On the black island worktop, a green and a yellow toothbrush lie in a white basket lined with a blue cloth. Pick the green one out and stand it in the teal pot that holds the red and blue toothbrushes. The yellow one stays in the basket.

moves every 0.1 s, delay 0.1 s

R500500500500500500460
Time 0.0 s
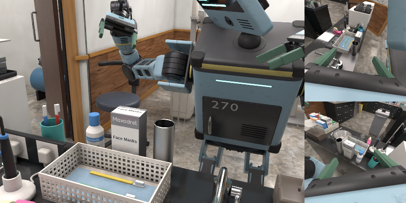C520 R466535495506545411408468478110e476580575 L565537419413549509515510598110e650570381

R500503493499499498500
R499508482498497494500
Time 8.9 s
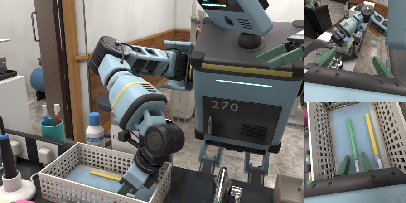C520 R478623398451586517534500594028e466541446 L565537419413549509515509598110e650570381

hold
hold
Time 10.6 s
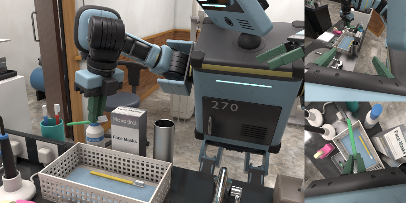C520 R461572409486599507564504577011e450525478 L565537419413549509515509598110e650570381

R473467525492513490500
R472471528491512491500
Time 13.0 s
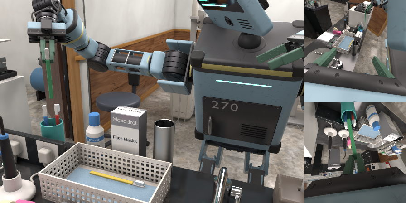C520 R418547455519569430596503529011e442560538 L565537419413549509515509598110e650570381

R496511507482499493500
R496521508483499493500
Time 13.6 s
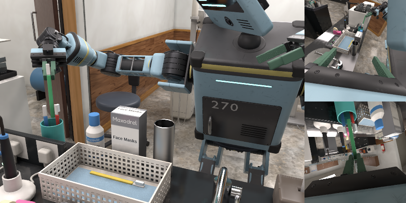C520 R415563459525541412596501528011e452571555 L565537419413549509515510598110e650570381

R501548496500500500500e507512506
R501543497
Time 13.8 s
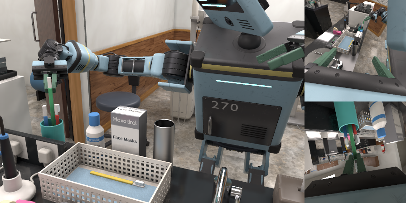C520 R415574458525541412596501528011e454573557 L565537419413549509515509598110e650570381

R501537497
R500529498500500500500
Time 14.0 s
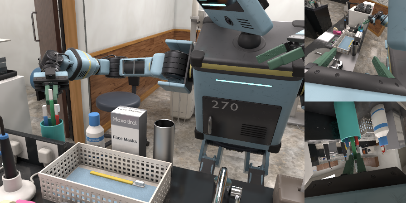C520 R416583457525540412596501528011e456575558 L565537419413549509515509598110e650570381

R500522498
R500517499e500504499
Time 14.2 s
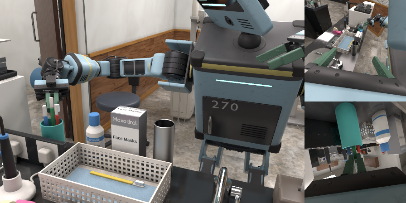C520 R416589457525540412596501528011e456576559 L565537419413549509515509598110e650570381

R500512499e500504499
R500506499e500503499
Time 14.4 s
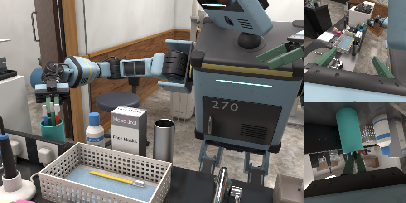C520 R416592457525541412596501528011e457577559 L565537419413549509515509598110e650570381

hold
hold
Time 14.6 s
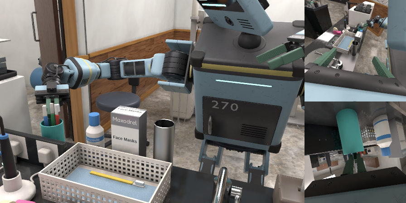C520 R416592457525540412596502528011e457577559 L566537419413549509515510598110e650570381

hold
R500500500500500500500
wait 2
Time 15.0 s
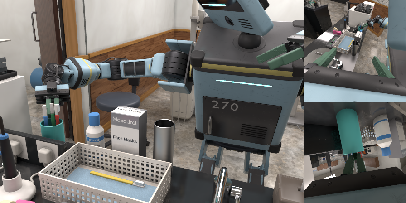C520 R416592457525540412596501528011e457578559 L565537419413549509515509598110e650570381

hold
R500500500500500500515
R500501500500500500505
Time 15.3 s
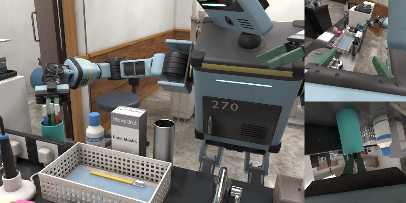C520 R416592457525540412596502528012e457578559 L565537419413549509515509598110e650570381

hold
hold
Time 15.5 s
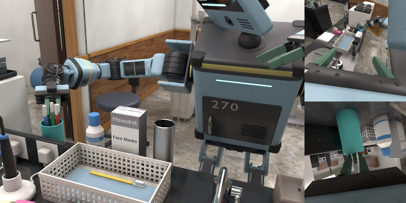C520 R416593457525540412596501528016e457578559 L565537419413549509515509598110e650570381

R499498502
R498496508501500500500
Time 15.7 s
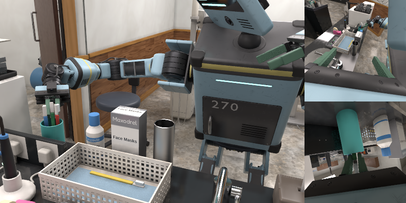C520 R416593457525540412596501528016e457578559 L565537419413549509515509598110e650570381

R496493515
R494486522
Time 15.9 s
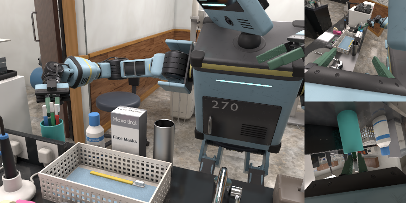C520 R415592459525541412596501528016e457577559 L565537419413549509515509598110e650570381

R492478526
R492471525e503498504
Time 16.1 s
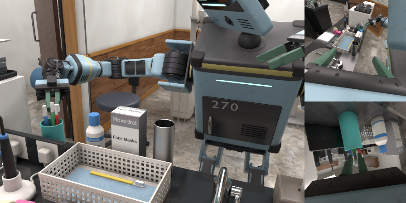C520 R414588464525541412596501528016e458577561 L565537419413549509515509598110e650570381

R493468522e500497501
R494470519e499496500
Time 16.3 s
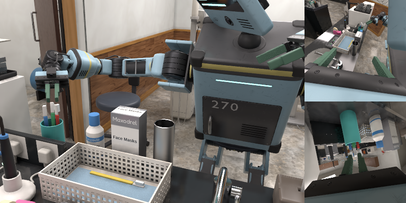C520 R412581470525540412596501528016e459576562 L565537419413549509515509598110e650570381

R496474515e498496499
R497478511
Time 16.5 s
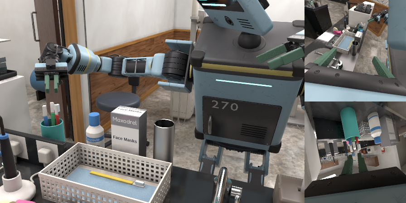C520 R411575474525540412596501528016e459576562 L565537419413549509515509598110e650570381

R498485508
R499493504
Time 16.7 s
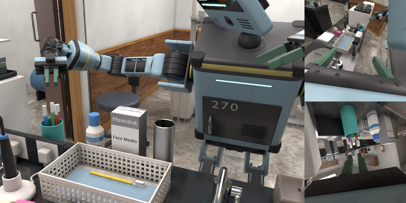C520 R410570476525540412596501528016e459575562 L565537419413549509515509598110e650570381

hold
hold
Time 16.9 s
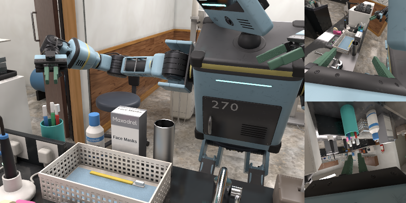C520 R410569476525540412596501528016e458574562 L565537419413549509515509598110e650570381

hold
hold
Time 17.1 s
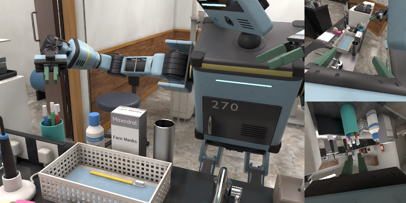C520 R410569476526540412596501528016e458574562 L565537419413549509515509598110e650570381

hold
hold
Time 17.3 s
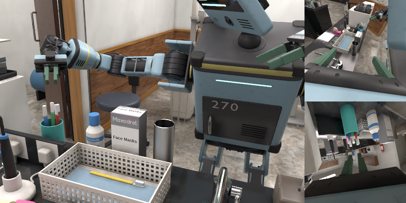C520 R410569476526540412596501528016e458574562 L565537419413549509515509598110e650570381

hold
hold
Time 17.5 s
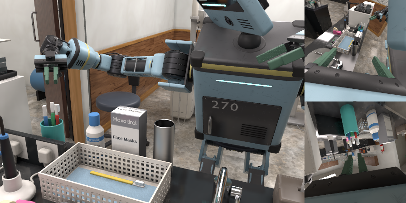C520 R410569476526540412596501528016e458574562 L565537419413549509515509598110e650570381

done
